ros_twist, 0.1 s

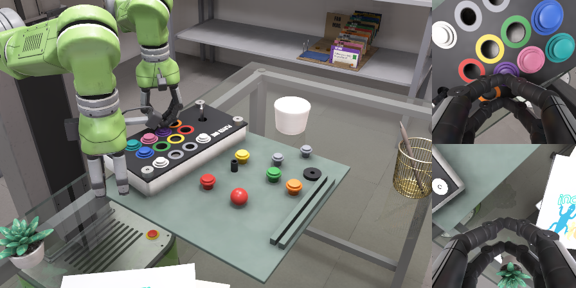R 462 -248 113, -3 -2 -100, 73 -68 -1, 0, tips 18 -4 147, 18 6 147, -18 6 146, -18 -5 146. L 346 21 78, 0 0 -100, -70 -72 0, 0, tips 19 5 146, 18 -6 146, -18 -6 147, -18 5 147. Base. Camera 912 -600 551, -47 69 -55, 84 55 -2

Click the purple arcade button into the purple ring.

right_twist: {linear: {x: 0.000, y: 0.000, z: 0.000}, angular: {x: 0.00, y: 0.00, z: 0.00}}
right_gripper: {position: 0.000}
right_thumb: {thumb_x: 0.000, thumb_y: 0.000, thumb_z: 0.000}
right_index: {index_x: 0.000, index_y: 0.000, index_z: 0.000}
right_middle: {middle_x: 0.000, middle_y: 0.000, middle_z: 0.000}
right_ring: {ring_x: 0.000, ring_y: 0.000, ring_z: 0.000}
left_twist: {linear: {x: 0.118, y: 0.012, z: 0.020}, angular: {x: 0.04, y: 0.03, z: 0.36}}
left_gripper: {position: 0.000}
left_thumb: {thumb_x: 0.000, thumb_y: 0.058, thumb_z: 0.021}
left_index: {index_x: 0.000, index_y: -0.061, index_z: 0.031}
left_middle: {middle_x: 0.000, middle_y: -0.060, middle_z: 0.030}
left_ring: {ring_x: 0.000, ring_y: 0.080, ring_z: 0.030}
cmd_vel: {linear: {x: 0.000, y: 0.000}, angular: {z: 0.00}}
